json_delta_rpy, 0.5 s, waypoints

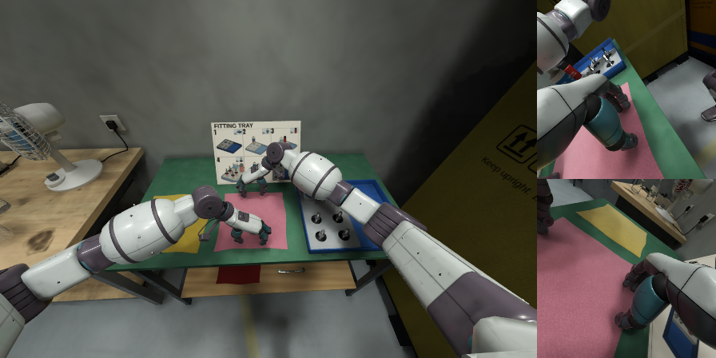R 714 42 21, 0 1 -100, 1 100 1, 61, tips 21 17 153, 33 99 155, 9 99 154. L 478 47 24, 0 -2 -100, 0 100 -2, 61, tips 21 -17 153, 34 -98 154, 9 -99 154. Base. Head -3 46. Camera 163 -4 680, 70 -3 -72, -5 -100 0

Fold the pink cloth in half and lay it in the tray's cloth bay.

{"right": {"position": {"x": -0.4, "y": 0.6, "z": -1.3}, "rotation": {"roll": 0.1, "pitch": 0.0, "yaw": 0.0}, "grip": 0.51, "thumb": {"thumb_x": 0.7, "thumb_y": 0.7, "thumb_z": -1.0}, "index": {"index_x": 0.2, "index_y": -0.2, "index_z": 0.0}, "middle": {"middle_x": 0.1, "middle_y": -0.1, "middle_z": 0.2}}, "left": {"position": {"x": -0.3, "y": 0.0, "z": -4.8}, "thumb": {"thumb_x": 0.1, "thumb_y": 0.2, "thumb_z": 0.0}, "index": {"index_x": 0.0, "index_y": -0.2, "index_z": 0.0}, "middle": {"middle_x": 0.0, "middle_y": -0.1, "middle_z": 0.0}}, "base": {"forward": -0.1, "left": -0.1, "turn_left": 0.0}, "head": {"pan": -0.1, "tilt": 0.0}}
